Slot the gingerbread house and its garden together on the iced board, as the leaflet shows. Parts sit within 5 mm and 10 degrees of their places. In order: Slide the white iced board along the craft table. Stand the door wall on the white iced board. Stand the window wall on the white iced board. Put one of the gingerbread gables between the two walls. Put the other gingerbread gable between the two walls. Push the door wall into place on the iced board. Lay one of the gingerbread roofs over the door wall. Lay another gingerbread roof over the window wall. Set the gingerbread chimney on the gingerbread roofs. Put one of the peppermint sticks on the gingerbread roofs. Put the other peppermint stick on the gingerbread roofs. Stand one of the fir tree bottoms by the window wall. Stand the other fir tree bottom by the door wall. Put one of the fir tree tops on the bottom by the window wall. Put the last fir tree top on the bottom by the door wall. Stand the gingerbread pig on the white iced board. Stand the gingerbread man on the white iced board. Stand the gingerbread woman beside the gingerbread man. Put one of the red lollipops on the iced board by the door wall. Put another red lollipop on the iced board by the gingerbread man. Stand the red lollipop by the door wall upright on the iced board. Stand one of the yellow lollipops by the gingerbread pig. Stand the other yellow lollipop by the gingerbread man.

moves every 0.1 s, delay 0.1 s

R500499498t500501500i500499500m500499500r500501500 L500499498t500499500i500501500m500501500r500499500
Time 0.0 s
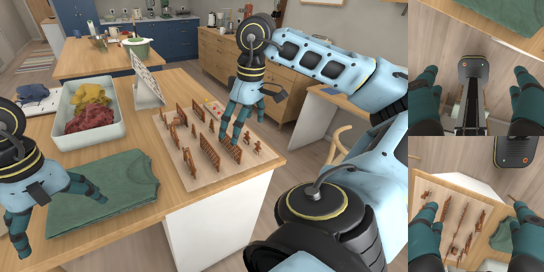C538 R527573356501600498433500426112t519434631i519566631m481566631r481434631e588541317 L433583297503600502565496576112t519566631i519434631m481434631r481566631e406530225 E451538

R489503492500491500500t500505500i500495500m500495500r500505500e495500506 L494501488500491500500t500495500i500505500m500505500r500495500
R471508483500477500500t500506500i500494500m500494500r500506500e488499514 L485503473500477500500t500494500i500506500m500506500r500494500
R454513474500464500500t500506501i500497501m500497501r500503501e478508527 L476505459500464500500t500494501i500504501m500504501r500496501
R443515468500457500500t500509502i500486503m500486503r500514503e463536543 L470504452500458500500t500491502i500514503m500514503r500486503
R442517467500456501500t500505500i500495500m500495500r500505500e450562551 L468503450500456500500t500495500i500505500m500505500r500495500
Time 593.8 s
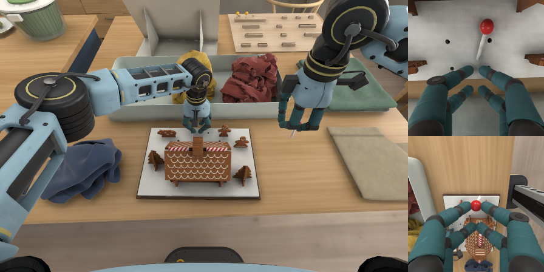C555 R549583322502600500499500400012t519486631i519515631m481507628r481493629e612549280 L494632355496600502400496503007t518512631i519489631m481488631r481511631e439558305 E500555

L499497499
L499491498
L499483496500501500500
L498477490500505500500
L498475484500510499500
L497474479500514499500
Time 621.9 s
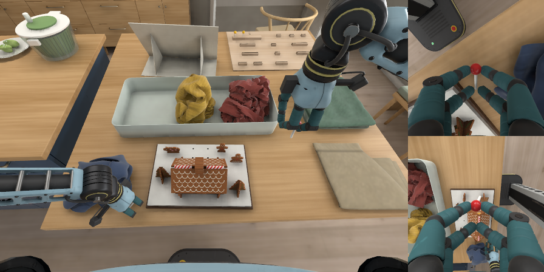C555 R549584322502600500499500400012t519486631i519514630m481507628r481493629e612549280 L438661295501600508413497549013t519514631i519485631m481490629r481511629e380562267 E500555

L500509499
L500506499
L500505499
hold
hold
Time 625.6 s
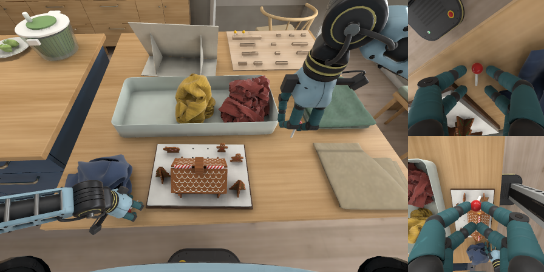C555 R549583322502600500499500400012t519486631i519514630m481507628r481493629e612548280 L438664294509597521413497549028t519523631i519478631m481477631r481522631e377570251 E500555

Le502514481
Le503515480
Le504517478
Le506519476
Le509522473
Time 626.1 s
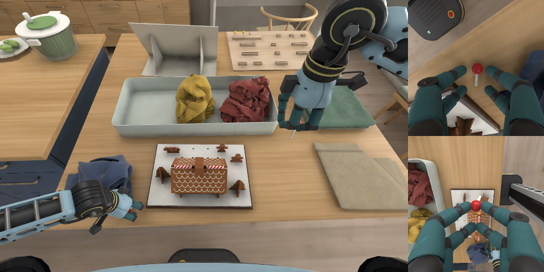C555 R549584322502600500499500400012t519486631i519514630m481507628r481493629e612549280 L438664294509597521413497549028t519523631i519478631m481477631r481522631e378577244 E500555

Le512525470
Le517529466
Le523532462
Le531535459
Le539537458
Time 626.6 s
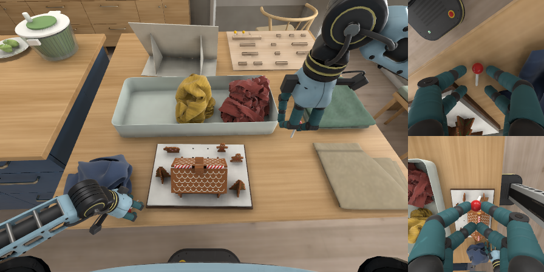C555 R549584322502600500499500400012t519486631i519514630m481507628r481493629e612549280 L438664294509597521413498549028t519523631i519478631m481477631r481522631e383587231 E500555

Ri500491497 Le547538459
L500499499503500499500i500499500e544529461
L500498498509500495500e529511462
L499498497515500492500
L498497496519500490500
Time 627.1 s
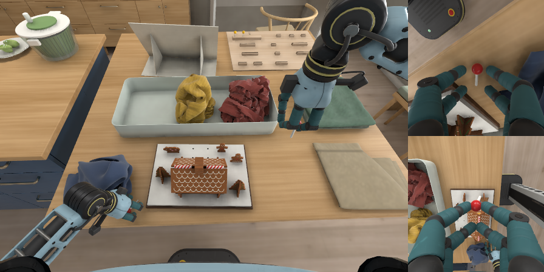C555 R549584322502600500499500400012t519486631i519515631m481507628r481493629e612549281 L438664294512596524413498549029t519523631i519477631m481477631r481522631e399599214 E500555

L498497496520500490500
L498497496520499489500
L499498496520499489500
L499498495520500488500
L499498495520500489500
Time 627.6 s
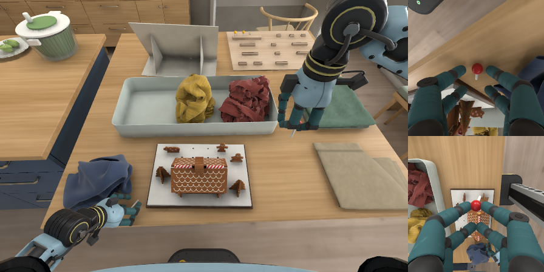C555 R549584322502600500499500400012t519486631i519515631m481507628r481493629e612549281 L437663293525584548413498548029t519523631i519477631m481477631r481522631e399591201 E500555

L498498496520500488500
L497499496517499490500
L497500497511499494500
hold
hold
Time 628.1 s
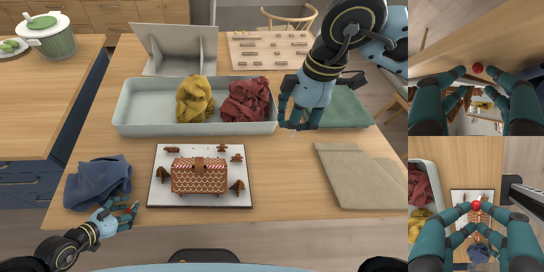C555 R549584322502600500499500400012t519486631i519515631m481507628r481493629e612549281 L436662292536564567412499548029t519523631i519477631m481477631r481522631e392581201 E500555

hold
hold
L500500499
hold
L500499499503500498500
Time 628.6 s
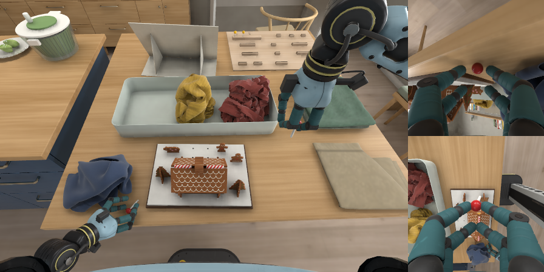C555 R549584322502600500499500400012t519486631i519515631m481507628r481493629e612549281 L436662292536563568412499548029t519523631i519477631m481477631r481522631e391581201 E500555

L500498498509500494500
L498498496515500491500
L496498495518500489500
L495499494520500489500
L495500494520500489500
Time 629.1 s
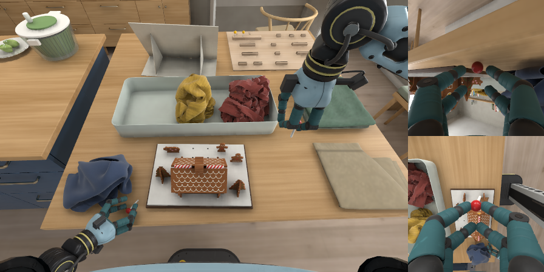C555 R549584322502600500499500400012t519486631i519515631m481507628r481493629e612549281 L436662291542547578412500547029t519523631i519477631m481477631r481522631e384577210 E500555

L497501494520500488500
L498501494520501488500
L499500495517501490500
L500500497511501494500
hold
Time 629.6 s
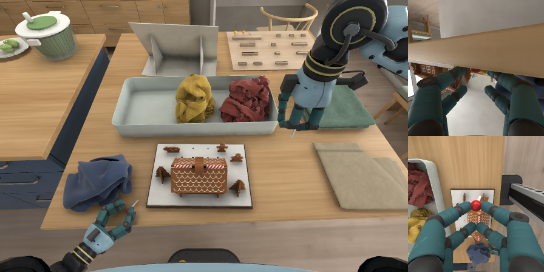C555 R549584322502600500499500400012t519486631i519515631m481507628r481493629e612549281 L434662289547517586412501548029t519523631i519477631m481477631r481522631e385584216 E500555

hold
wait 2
L501501498
L501502498
L501502498
L501502499
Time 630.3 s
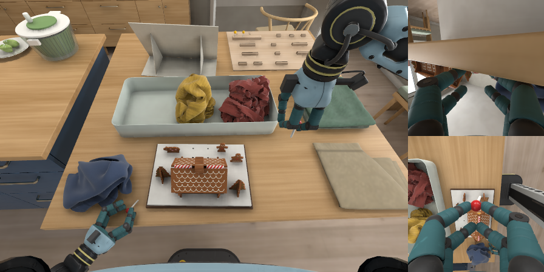C555 R549584322502600500499500400012t519486631i519515631m481507628r481493629e612549281 L434662289548514587412501548029t519523631i519477631m481477631r481522631e387586216 E500555

L501501499
hold
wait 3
Lt500489500i500511500m500510500r500495500
hold
Lt500494500i500506500m500505500r500495500
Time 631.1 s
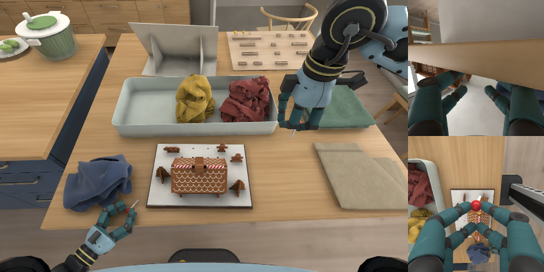C555 R549584322502600500499500400012t519486631i519515631m481507628r481493629e612549281 L435663288548515587412501548026t519521631i519478631m481479631r481522631e387587216 E500555

Lt500499500i500502500m500505500r500495500
Li500501499r500495500
Lt500497499i500504498m500501499r500498499
Lt500494498i500509497m500505498r500495498
Lt500492497i500512496m500508497r500492497
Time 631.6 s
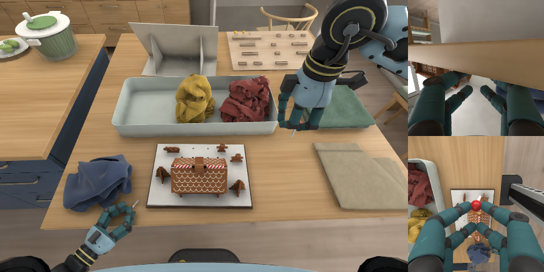C555 R549584322502600500499500400012t519486631i519515631m481507628r481493629e612549281 L435663288548515587412501548015t519515632i519484632m481487631r481515631e387587216 E500555

Lm500508497r500493497
Lt500492497
Li500511496
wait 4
L501500499
hold
hold
hold
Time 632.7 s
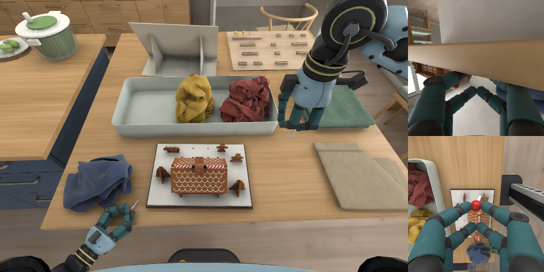C555 R549584322502600500499500400012t519486631i519515631m481507628r481493629e612549281 L435663288548515587412501548012t519513631i519485631m481494628r481508628e387587216 E500555

L501498499
L501496499
L501492499
L500489499
L500487499
L500485499
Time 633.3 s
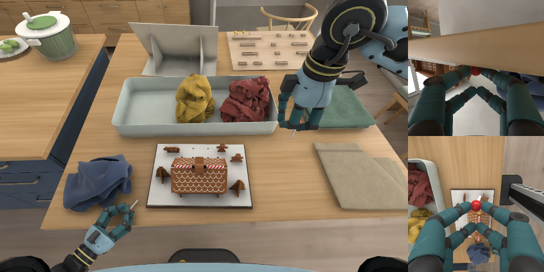C555 R549584322502600500499500400012t519486631i519515631m481507628r481493629e612549281 L435661288548515587412501548012t519513631i519485631m481494628r481508628e386585215 E500555

L500484499
L500485499
L500489499
hold
hold
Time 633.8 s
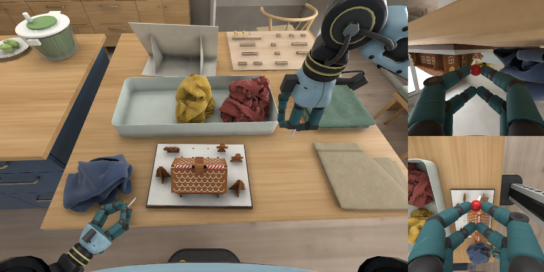C555 R549584322502600500499500400012t519486631i519515631m481507628r481493629e612549281 L435655288548515587412501548012t519513631i519485631m481494628r481508628e383580216 E500555

hold
hold
L501506499
L501513499
L501518499
L500518500
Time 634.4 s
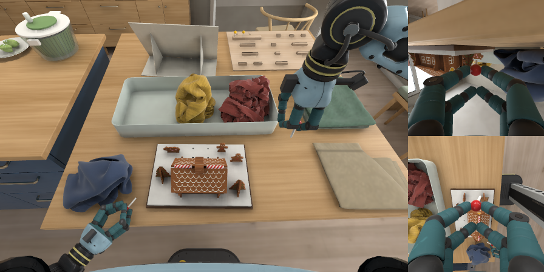C555 R549584322502600500499500400012t519486631i519515631m481507628r481493629e612549281 L435657288548514587412501548012t519513631i519485631m481494628r481508628e384582216 E500555

L500515499
L500510499
L500507499
L500505499t500495498i500509497
Lt500498499i500503499m500501500r500499500
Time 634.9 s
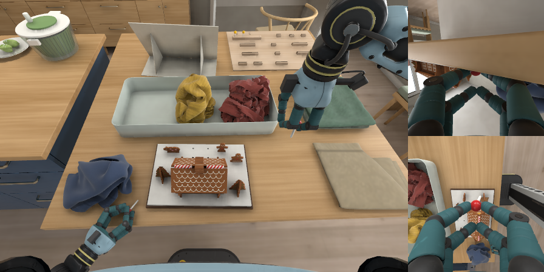C555 R549584322502600500499500400012t519486631i519515631m481507628r481493629e612549281 L435662288548514587412501548012t519513631i519485631m481494628r481508628e387587216 E500555

Lt500501500i500499500m500499500r500501500
Lt500503500i500497500m500497500r500503500
Lt500503500i500497500m500496500
L500500499
Li500499500m500495501r500503501
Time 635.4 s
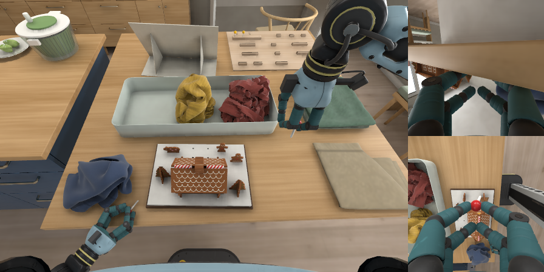C555 R549584322502600500499500400012t519486631i519515631m481507628r481493629e612549281 L435663288548514587412501548018t519517631i519482631m481491628r481511628e387587216 E500555

Lt500501500m500494502r500505502
Lt500505500i500496500m500490502r500509502
Lm500491502r500509502
Lm500493501
Lm500496501
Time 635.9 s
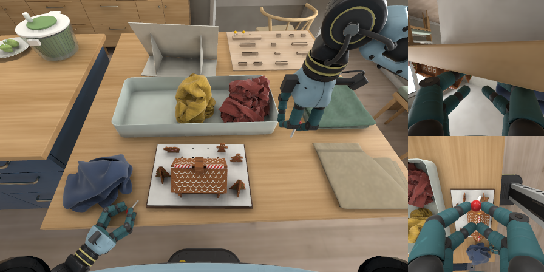C555 R549584322502600500499500400012t519486631i519515631m481507628r481493629e612549281 L435663288548515587412501548026t519521631i519479631m481481630r481519630e387587216 E500555

hold
L500500498
L499500497m500499500
L499499496r500501500
hold
L500499498
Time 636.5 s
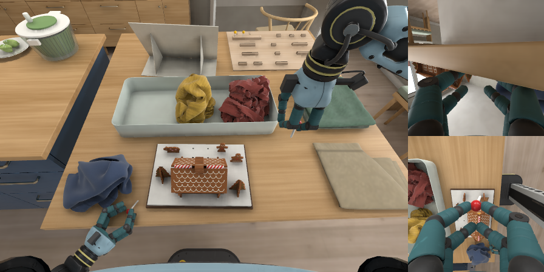C555 R549584322502600500499500400012t519486631i519515631m481507628r481493629e612549281 L434663288548515587412501548028t519522631i519478631m481478631r481521631e387587216 E500555

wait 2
Lt500490500i500506500m500505500r500490500
hold
Lt500495500i500506500r500495500
Lt500497500i500506500m500505500r500496500
Lt500499500i500501499m500505500
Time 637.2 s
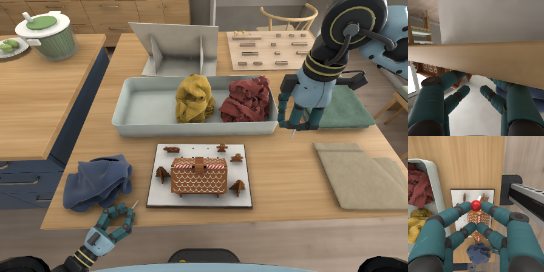C555 R549584322502600500499500400012t519486631i519515631m481507628r481493629e612549281 L434663288548515587412501548016t519514631i519482632m481482631r481514631e387587216 E500555

Lt500499500i500502499m500502500r500499500
Lt500496498i500507497m500504498r500496498
Lt500493497i500513496m500507497r500491496
Li500512496m500507497
hold
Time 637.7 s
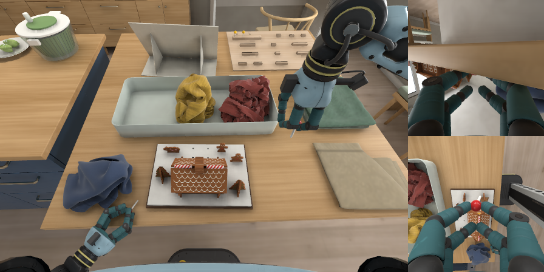C555 R549584322502600500499500400012t519486631i519515631m481507628r481493629e612549281 L434663288548515587412501548013t519513631i519484631m481488630r481510630e387587216 E500555

hold
L500498499e501499497
L500495499
L500492499
L500489499
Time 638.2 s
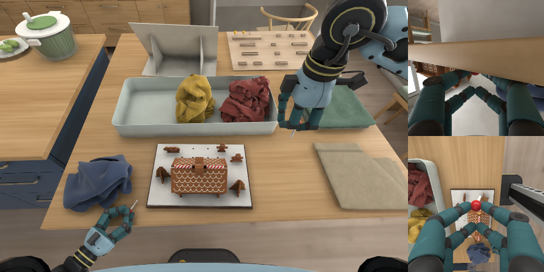C555 R549584322502600500499500400012t519486631i519515631m481507628r481493629e612549281 L434663288548515587412501548013t519513631i519484631m481492628r481506628e387587215 E500555

L499487499
L500484500
L500482500
L501483499
L500487499
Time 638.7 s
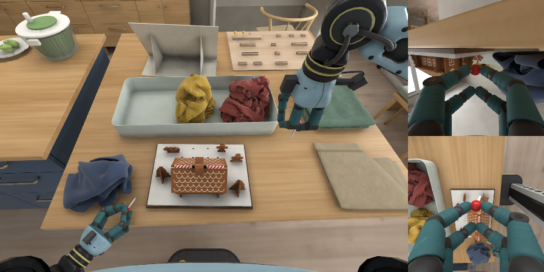C555 R549584322502600500499500400012t519486631i519515631m481507628r481493629e612549281 L434657288548515587412501548012t519513631i519484631m481492628r481506628e384582215 E500555

hold
hold
hold
hold
Le498500505
L501500499500500499500e494498515
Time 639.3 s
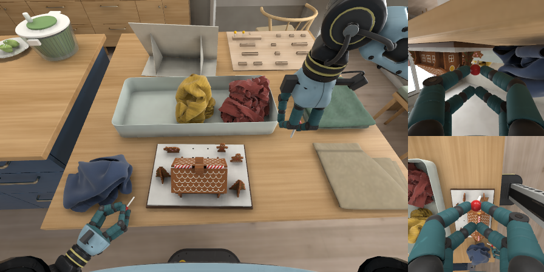C555 R549584322502600500499500400012t519486631i519515631m481507628r481493629e612549281 L434654288548515587412501548012t519513631i519484631m481492628r481506628e383579216 E500555

Le491497524
Le490495529
Le491495529
Le492495528
Le494496526
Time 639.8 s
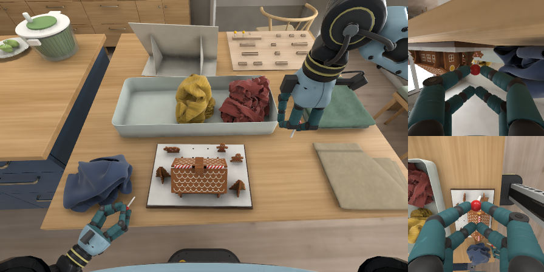C555 R549584322502600500499500400012t519486631i519515631m481507628r481493629e612549281 L434654288548514587412502548012t519513631i519484631m481492628r481506628e380578224 E500555

Le496497524
Le497497522
Le498498521
L500498500497500503500
L500495502491500506500
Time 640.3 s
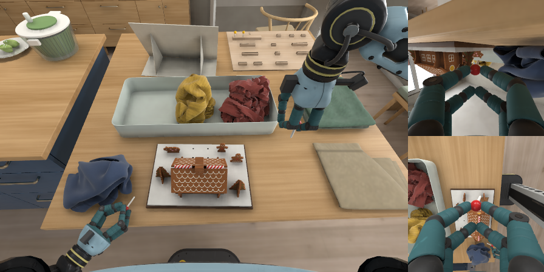C555 R549584322502600500499500400012t519486631i519515631m481507628r481493629e612549281 L434654288548514587412501548012t519513631i519485631m481492628r481506628e378577234 E500555

L501492503485500510500
L503490503481500511500
L504488504480501512500
L506486506479501512500
L507484509479500512500
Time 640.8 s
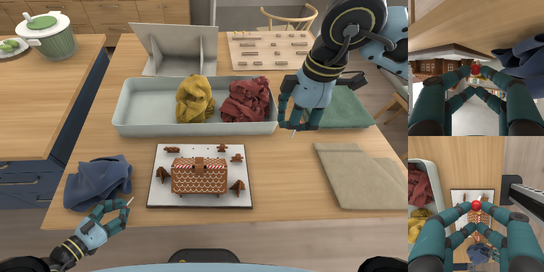C555 R549584322502600500499500400012t519486631i519515631m481507628r481493629e612549281 L435651290543540581412500547012t519513631i519485631m481492628r481506628e374565237 E500555

L508482512479500512500
L510480516480499511500
L512477519481499510500
L513475522482499510500
L514474523482499510500
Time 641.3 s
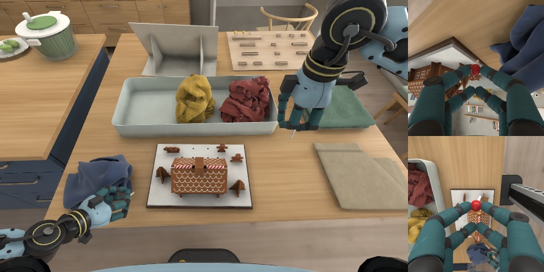C555 R549584322502600500499500400012t519486631i519515631m481507628r481493629e612549281 L438644297532568565411498546012t519513631i519485631m481492628r481506628e372552240 E500555

L514474523481499510500
L515475524479499510500
L516476525478499510500
L518478527478498510500t500497499i500505498m500503499
L518480529478497510500t500504502i500495503m500496503r500506503e524568541
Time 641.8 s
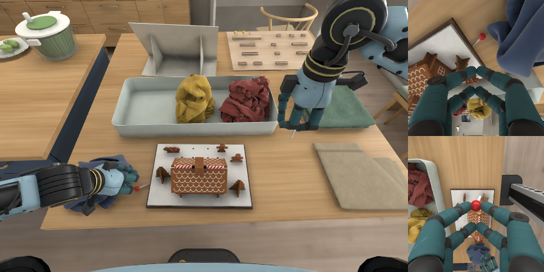C555 R549584322502600500499500400012t519486631i519515631m481507628r481493629e612549281 L443633308519588544410497544000t519508629i519493628m481492628r481506628e373558243 E500555

L518483533478495510500t500502501i500498501m500499501r500502501
L519486536478494510500t500504502i500495503m500496502r500506503e542551564
L520489538480492509500m500498501e548537566
L522493540483491508500
L524497542487488506500
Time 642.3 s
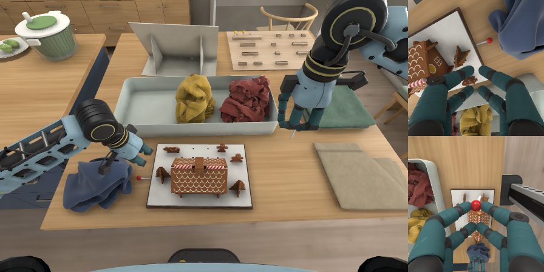C555 R549584322502600500499500400012t519486631i519515631m481507628r481493629e612549280 L451627323505599516407498538006t519512631i519489631m481489631r481511631e386582264 E500555

L526500544491486504500
L529503543494485503500
L531506542496485502500
L535509533497489501500
L540511523498495498500
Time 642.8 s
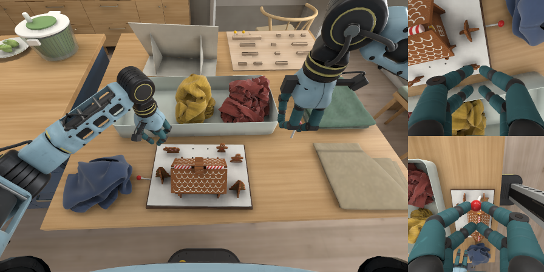C555 R549584322502600500499500400012t519486631i519515631m481507628r481493629e612549280 L462628342499600503402498520007t519512631i519489631m481488631r481512631e407586284 E500555

L545514510499501496500
L548517500499504494500
L546518495500506494500
L541520493500506494500
L530525494500504495500
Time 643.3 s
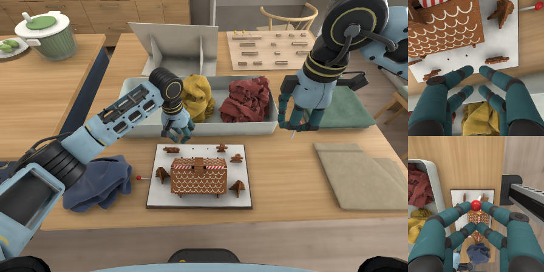C555 R549584321502600500499500400012t519486631i519515631m481507628r481493629e612549280 L481633345505600499403505523007t519512631i519489631m481488631r481512631e423588291 E500555

L520530496
L509534497
L503534498
L499526499501500500500
hold
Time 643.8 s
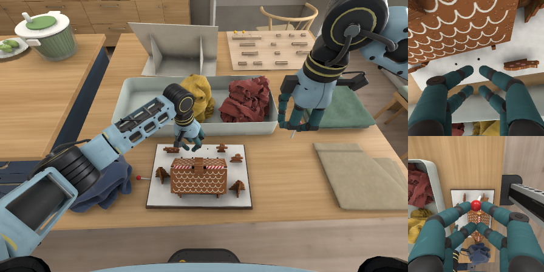C555 R549584322502600500499500400012t519486631i519515631m481507628r481493629e612549280 L488646344508600498404508525007t519512631i519489631m481488631r481512631e429592290 E500555

hold
hold
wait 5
L498499499
hold
hold
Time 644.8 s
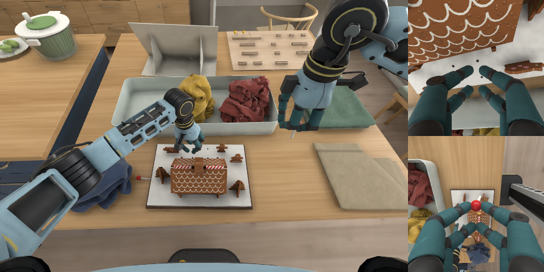C555 R549584322502600500499500400012t519486631i519515631m481507628r481493629e612549280 L488648344508600499404508525007t519512631i519489631m481488631r481512631e429593289 E500555

hold
L498485501501502503500t500505500i500495500m500495500r500505500
L496472504502504507500t500506500i500493500m500494500r500506500
L492465504503506509500t500510500i500489500m500489500r500510500
L488470502503509509500m500492500r500508500
L479478498503514506500
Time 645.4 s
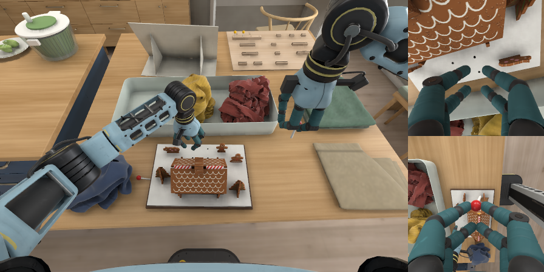C555 R549584322502600500499500400012t519486631i519515631m481507628r481493629e612549280 L487642345502600501404502529019t519518631i519483631m481483631r481517631e429590291 E500555

L471487495502519503500
L466494491501522500500
L465498488500523499500
L464499488500523499500
L462500488500523500500
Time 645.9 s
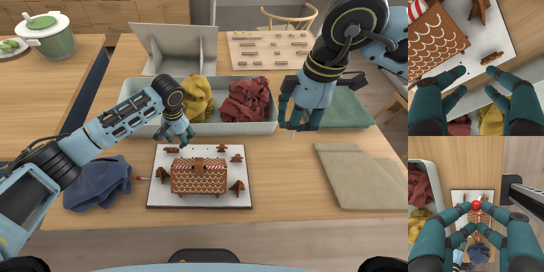C555 R549584322502600500499500400012t519486631i519515631m481507628r481493629e612549280 L476636343499600504415497553030t519523631i519477631m481477631r481523631e419588290 E500555

L462500487500523500500
L462500486500523500500
L463500486500523499500
L465500486500523499500
L468503485500523499500
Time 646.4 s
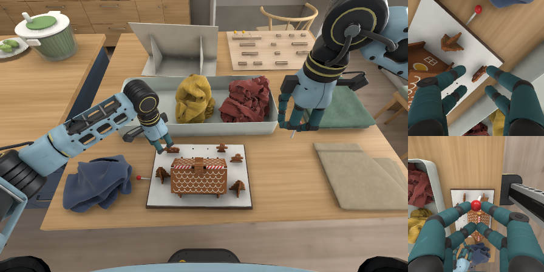C555 R549584322502600500499500400012t519486631i519515631m481507628r481493629e612549280 L461636338501600505438497578030t519523631i519477631m481477631r481523631e404585283 E500555

L471506484500523499500
L475510482501523499500
L478513479500523499500
L481515477500523499500
L483517476500523499500
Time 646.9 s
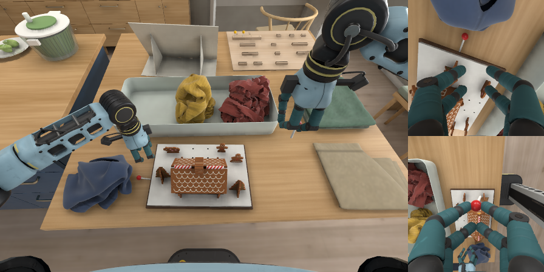C555 R549584322502600500499500400012t519486631i519515631m481507628r481493629e612549280 L449639331505600505468497595030t519523631i519477631m481477631r481523631e394582275 E500555

L485519476500523498500
L487522477500522498500
L490525481500517499500
L493528485500512499500
L496532490
